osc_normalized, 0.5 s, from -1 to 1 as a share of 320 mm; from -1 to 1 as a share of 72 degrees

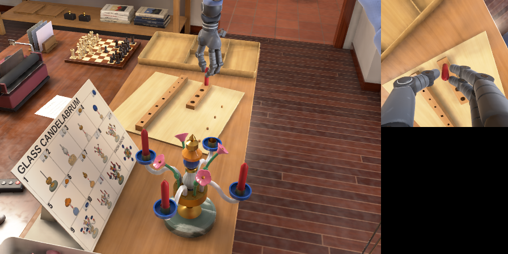R 222 -1010 95, 1 0 -100, -15 99 0, 20, tips 0 -22 177, 15 20 178, -15 21 179. Base. Camera 961 223 861, -38 -71 -59, -89 46 3

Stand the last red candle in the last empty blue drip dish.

[0.000, 0.000, 0.000, 0.000, 0.000, 0.000, 1.00, 0.000, 0.035, -0.003, 0.000, -0.029, 0.000, 0.000, -0.037, -0.003, 0.000, 0.000, 0.000]
